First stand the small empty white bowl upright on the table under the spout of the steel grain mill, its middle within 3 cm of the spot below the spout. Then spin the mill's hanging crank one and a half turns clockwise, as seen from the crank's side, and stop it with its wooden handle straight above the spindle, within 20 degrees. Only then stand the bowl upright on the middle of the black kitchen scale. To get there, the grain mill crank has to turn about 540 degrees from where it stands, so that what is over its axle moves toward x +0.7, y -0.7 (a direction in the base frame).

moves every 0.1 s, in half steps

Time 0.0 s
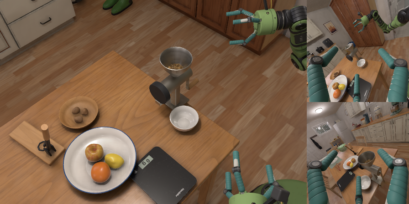C554 R560670452400507495494487599102e648727469 L550672328510507599599503490102e589721264

R500500500500500500493
R494520494505498497500
R489552486512494493487
R478592476520488487500
R472622466530482484492
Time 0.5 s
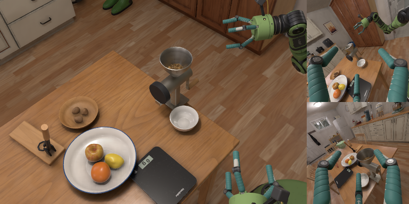C554 R559676451401510494492482598087e649730468 L550672328510507599599503490102e589721264

R466640460535480481500
R467648457540478478491
R467652454542476477500e538518486
R467654454545474474489
R469656453549470472500
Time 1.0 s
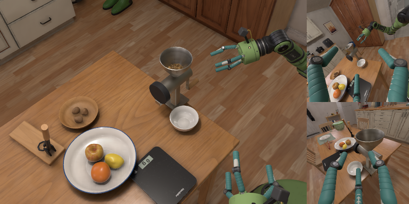C554 R552703443405527484474461588060e655736463 L550672328510507599599503490102e589721264

R470654451552468470494
R471654450552470470500
R471652445549474470500
R477646439546480467500
R483634431545482466494
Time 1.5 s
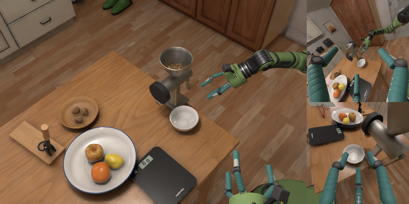C554 R546735431418554481448442562051e654732467 L550672328510507599599503490102e589721264

R494604429547484462500
R506566433550484460500
R510538447555484457496
R509528461557484455500
R500530477557484455500
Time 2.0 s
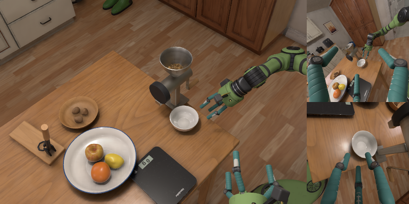C554 R546748421437578496426443536044e634727467 L550672328510507599599503490102e589721264

R492536486552484459500
R487532494541488468500
R492522498525492480500
R496510500513496490503
R500504500505498497503
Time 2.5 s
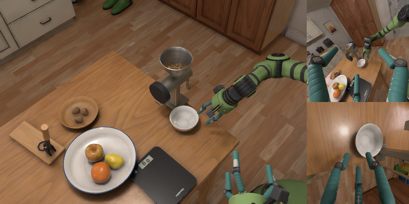C554 R544753420452587511415451519047e618728460 L550672328510507599599503490102e589721264

R500500500502500499495
R499500498500500500500
hold
R500500500
hold
hold
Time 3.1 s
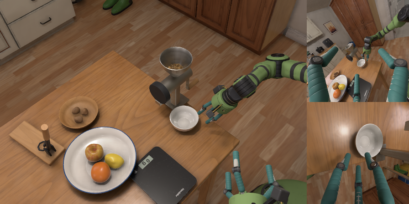C554 R544753419452587511415451519041e618728460 L550672328510507599599503490102e589721264

R488522503498500497500
R474540504498500492500
R466558507496500490500
R464560506496500490500
R468556505499500494500
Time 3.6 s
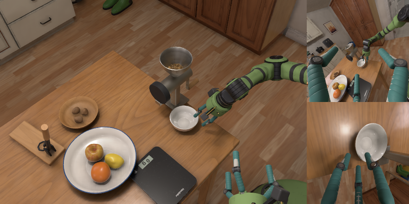C554 R541758420455589510413454519041e616730458 L550672328510507599599503490102e589721264

R473552505
R477546505e499520484
R480540505
R488528503
hold
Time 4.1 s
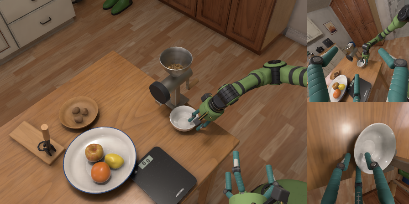C554 R536768421457590509412456519041e616733455 L550672328510507599599503490102e589721264

hold
R500502500500500500460
R500500500500500500460
R500500500500500500460
R500500500500500500469
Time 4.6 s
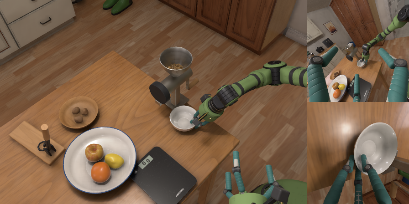C554 R536769421457590509412456519020e616734455 L550672328510507599599503490102e589721264

hold
hold
R500494500
R500484500
R498472501
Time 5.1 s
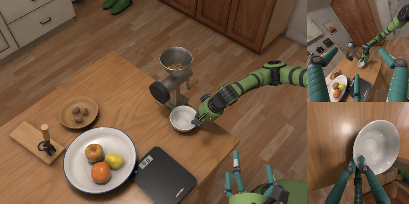C554 R536769421457590509412456519010e616734455 L550672328510507599599503490102e589721264

R498460501
R500456500
R502464499
hold
hold
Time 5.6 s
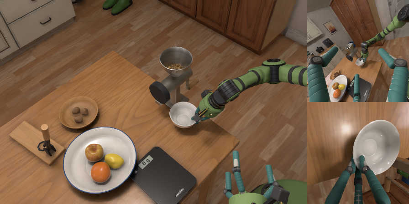C554 R535762421457590509412456519010e614731455 L550672328510507599599503490102e589721264

hold
hold
R483498484498514501500
R465498470497526499500
R444498466496540498500e430500440
R430498477495546496500e422480442
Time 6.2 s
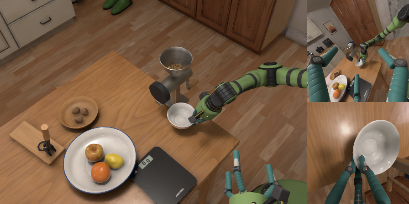C554 R532762418459590512414457529010e609732450 L550672328510507599599503490102e589721264

R415500496495550496500e420464446
R409502509494550499500e423456447
R411508515494546499500e431456449
R420514519497540499500e444464450
R436520518498526501500
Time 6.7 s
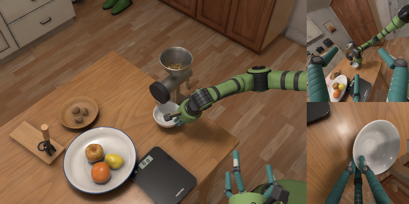C554 R515763419468592521427461556010e594725440 L550672328510507599599503490102e589721264

R450526519
R464530518
R473530517
R484522512
hold
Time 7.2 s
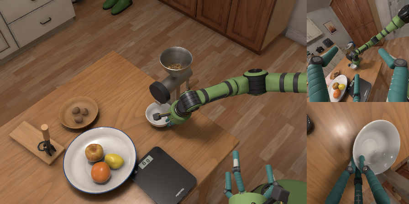C554 R508769422469592523430461560010e590724435 L550672328510507599599503490102e589721264

hold
hold
hold
R500502500500502500532
hold
hold
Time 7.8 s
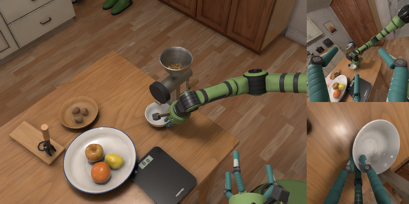C554 R508769423468592523431461561027e590724435 L550672328510507599599503490102e589721264

hold
R500500500
hold
R505484497
R517456490
R531432481497500499500
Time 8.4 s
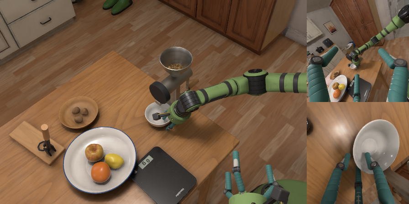C554 R508768422468592523431461561042e590723435 L550672328510507599599503490102e589721264

R545420474493504500500e508478532
R563426466481512500504e516482542
R584438458466522498500
R604452452450532498500
R621460452438540498500
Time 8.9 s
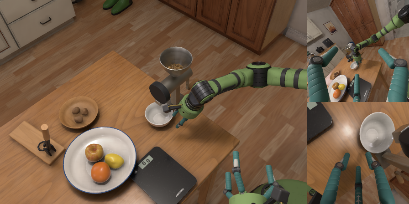C554 R520754416469594513437470571046e595721443 L550672328510507599599503490102e589721264

R626468467431544498500
R620474497428546497500
R604480539434554500500
R584488582445566506505
R564494616458576507504e647494586
